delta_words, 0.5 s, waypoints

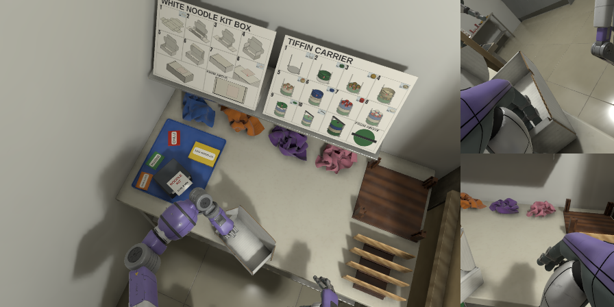R 268 1372 54, -43 86 27, 53 0 85, 96, tips 15 -10 124, 21 103 125, 4 104 125, -12 104 122. L -33 1498 304, 10 99 9, -68 0 73, 36, tips 15 -21 124, 21 -72 125, 4 -73 125, -12 -73 121. Base. Camera 2332, 0 92 39, 100 1 0

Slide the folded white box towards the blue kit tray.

R away 1t500501500i500500500m500500500r500500500 L right 0 close 15t500493500i500509500m500509500r500508500 B500500500
